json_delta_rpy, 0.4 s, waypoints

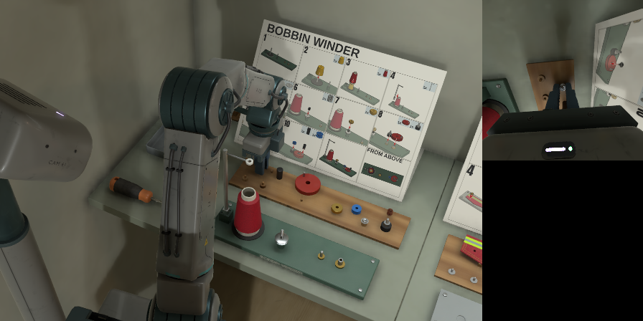R 524 0 25, 0 0 -100, 99 -16 0, 11. Base. Camera -419 -249 1046, 66 21 -72, 31 -95 1

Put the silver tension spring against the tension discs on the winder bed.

{"arm": {"position": {"x": -7.3, "y": -7.8, "z": 42.3}, "grip": 0.07}, "base": {"forward": -0.2, "left": 0.0, "turn_left": 0.0}}
